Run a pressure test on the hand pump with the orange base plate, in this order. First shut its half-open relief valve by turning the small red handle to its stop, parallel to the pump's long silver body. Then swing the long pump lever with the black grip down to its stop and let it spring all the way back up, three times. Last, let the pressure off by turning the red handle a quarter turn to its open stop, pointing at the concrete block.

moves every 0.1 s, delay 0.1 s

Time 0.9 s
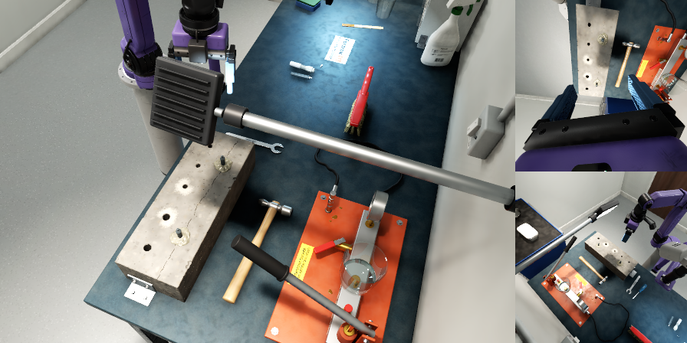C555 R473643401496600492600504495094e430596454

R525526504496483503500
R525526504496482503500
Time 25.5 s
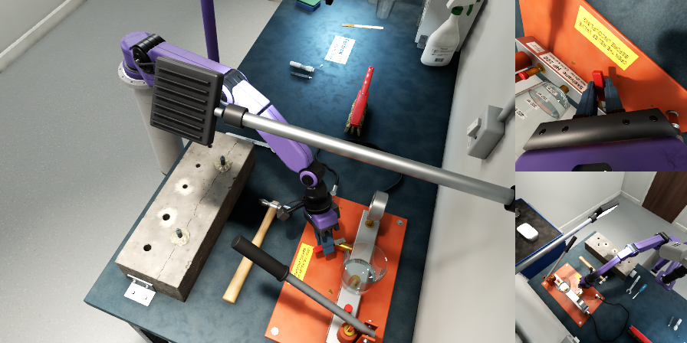C555 R542736355522589460470545584018e484656417

R498501506507516492500
R499501507507516493500
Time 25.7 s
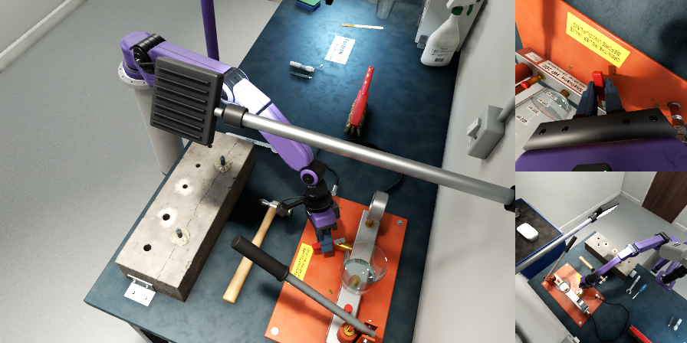C555 R542736356520590461482543589018e484655417

R500501507506516493500
R500500507506517493500
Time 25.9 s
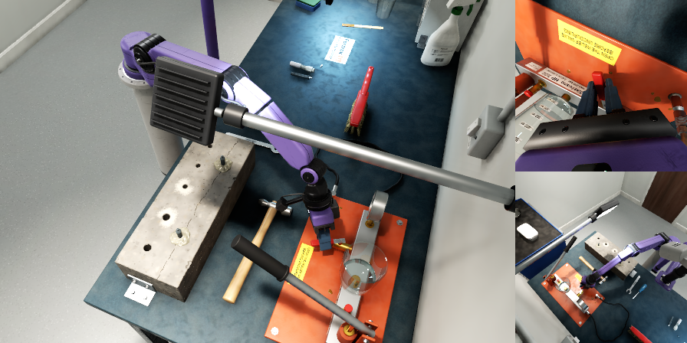C555 R541736358519591463497538592018e484654418

R501500506506517493500e497500500
R501500506505516493500e495502499
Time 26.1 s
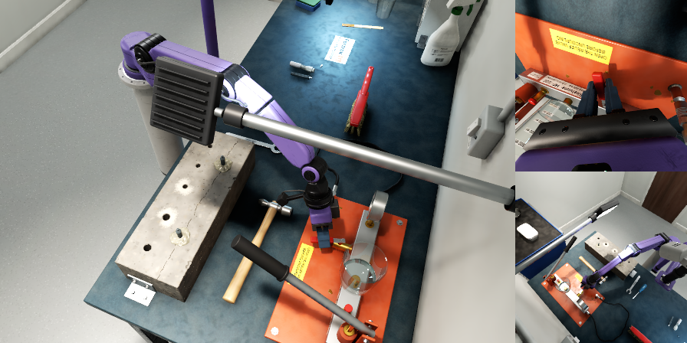C555 R541736360518592464510534593018e485654418

R502500506505516493500
R502500506505516493500
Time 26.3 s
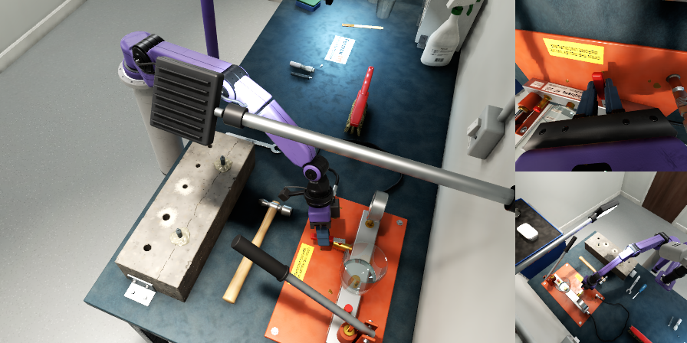C555 R541736361517592466519531593018e484655418

R502500505503514494500
R502500504502510495500
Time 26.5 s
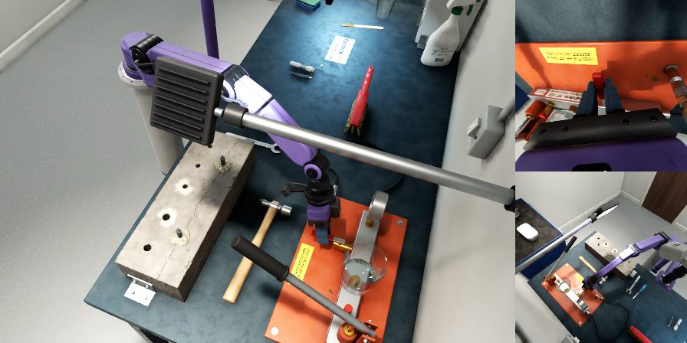C555 R542736362517593467534526590018e485655419

R501500502501505497500
hold
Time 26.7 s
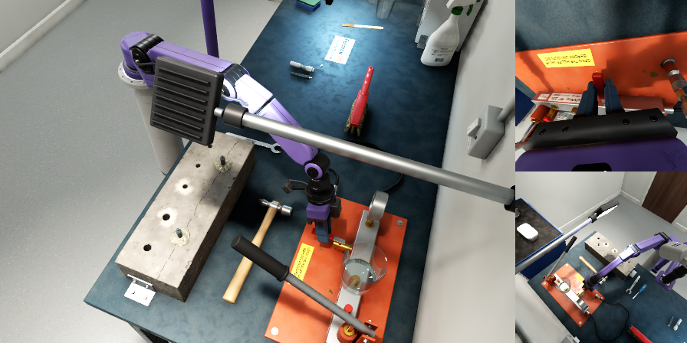C555 R542736363517593468538524589017e484655419

hold
R501500502499504498516
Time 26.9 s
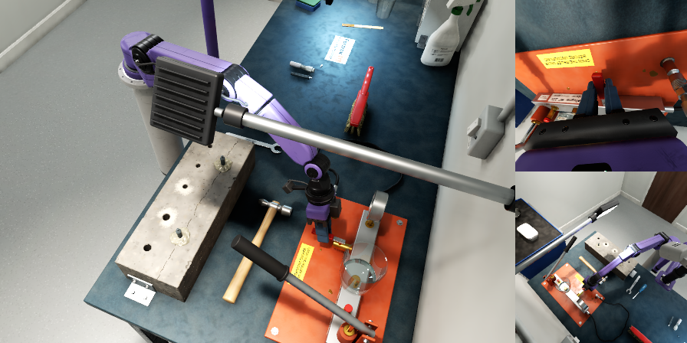C555 R542736363517593468538524589017e484655419

hold
hold
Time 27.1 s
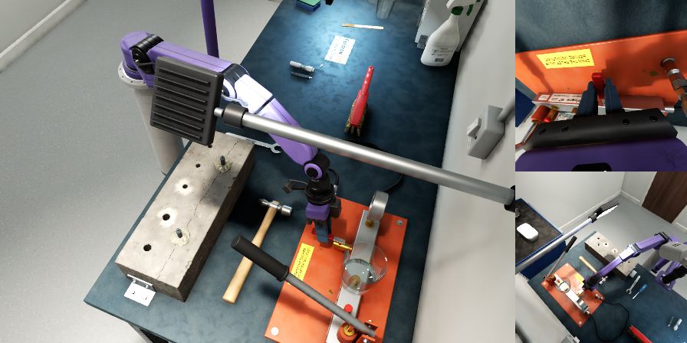C555 R542736363517593467538524589017e485654419

hold
hold
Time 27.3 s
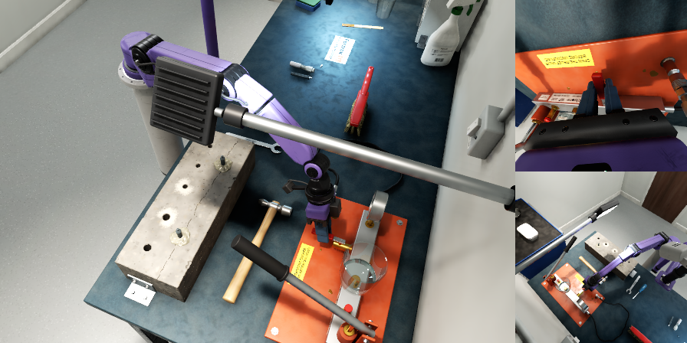C555 R542737363517593468539524589029e485654419

hold
R499494501500500499500
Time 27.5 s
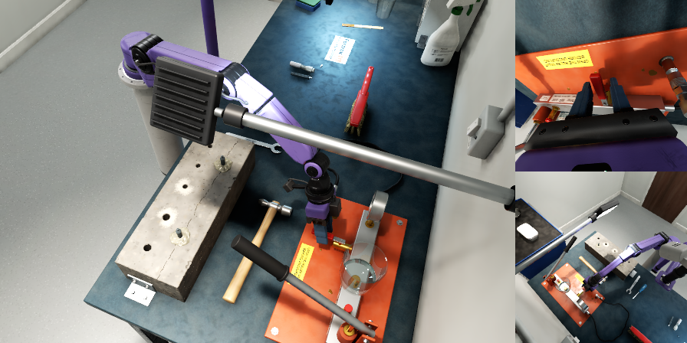C555 R542736363517593467541524588033e485654419

R497483505500498500500
R494473509499497501500
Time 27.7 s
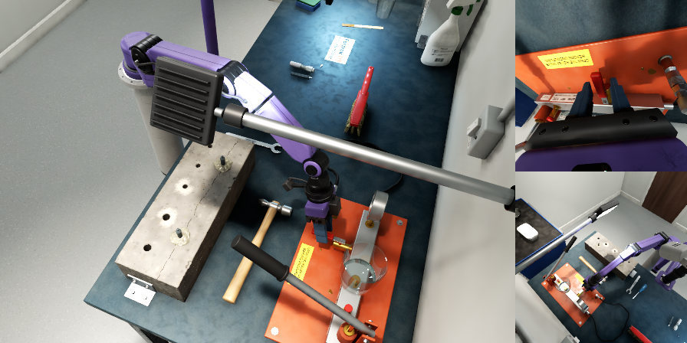C555 R542734364518593467541524588033e484653419

R490466512499496502500
R486464514500497501540
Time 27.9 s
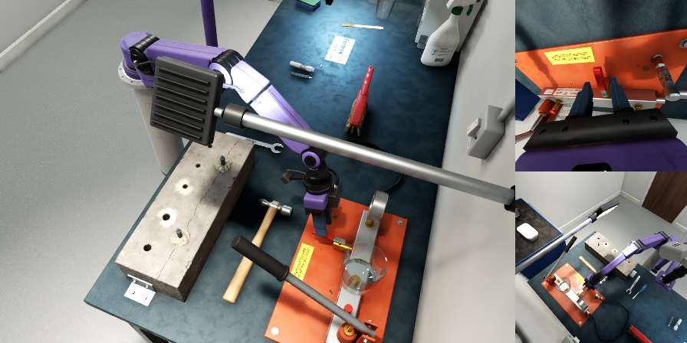C555 R540728366518593467538525589033e483646421

R483465516500499501540
R483469516500500501540
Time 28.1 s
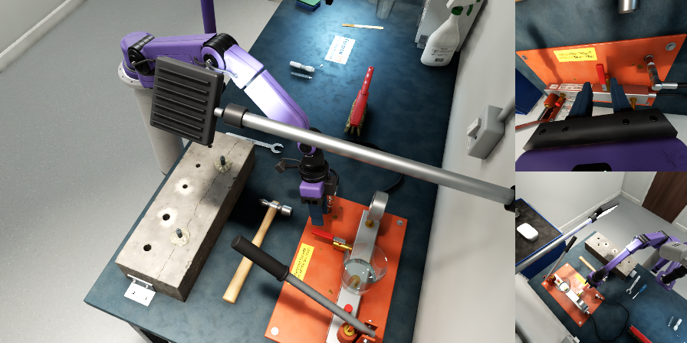C555 R536718370518593467536525590033e477633424

R485475514500500500540
R490483509500500500540
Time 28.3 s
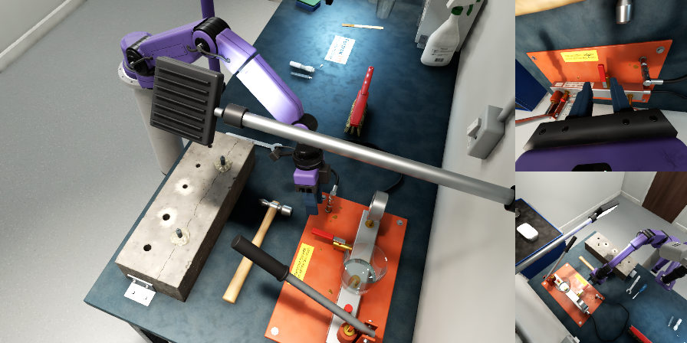C555 R532712373518592466536526590057e474627427

R496493503501500501537
hold
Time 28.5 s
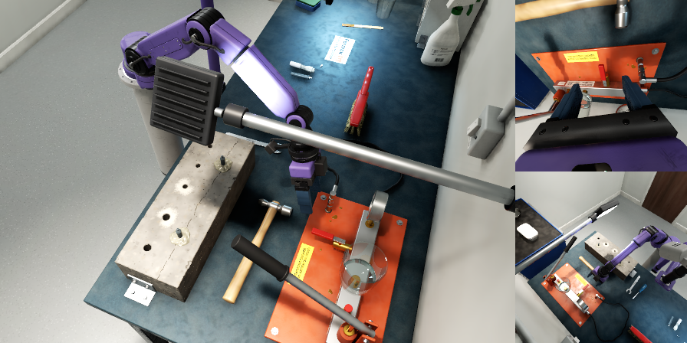C555 R531710374518592466536526590073e473625427

R500500500500500500500
hold
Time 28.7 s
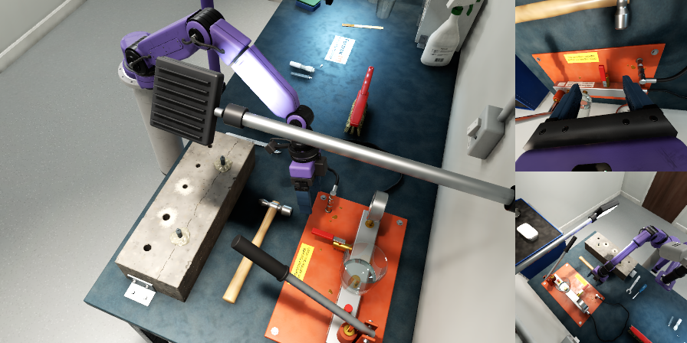C555 R531710374518593467536525590094e473625427

hold
hold
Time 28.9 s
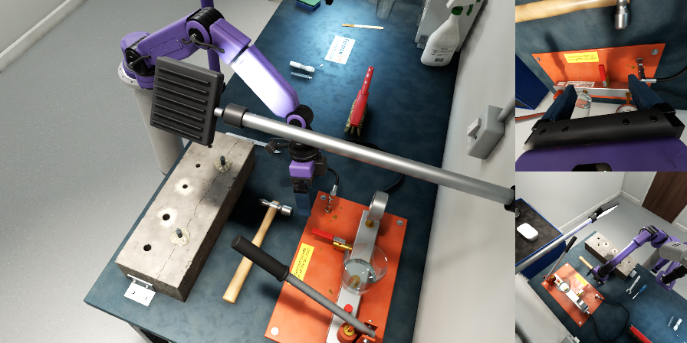C555 R531710374518593467536525590094e473625427

hold
hold
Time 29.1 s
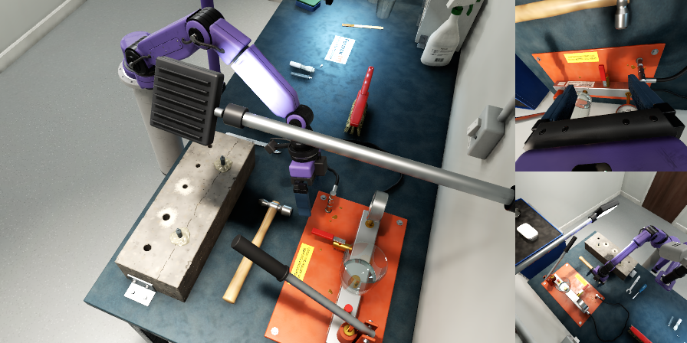C555 R531710374518593467536525590094e473625427

hold
hold
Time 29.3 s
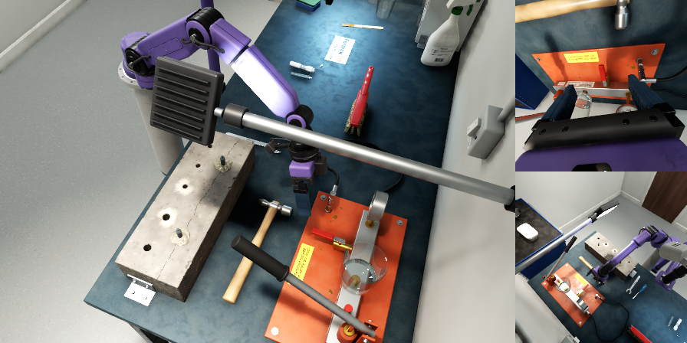C555 R531710374518593467536525590094e473625427

hold
hold
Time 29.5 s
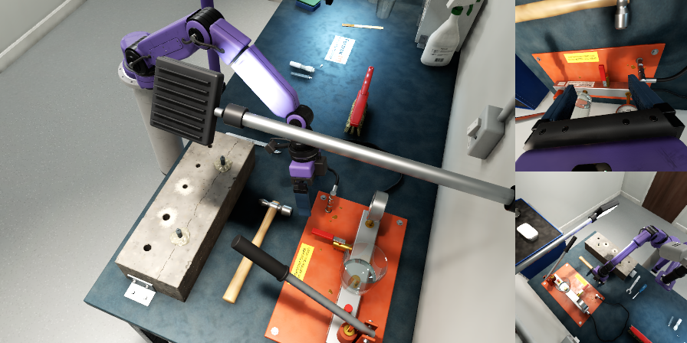C555 R531710374518593467536525590094e473625427

done
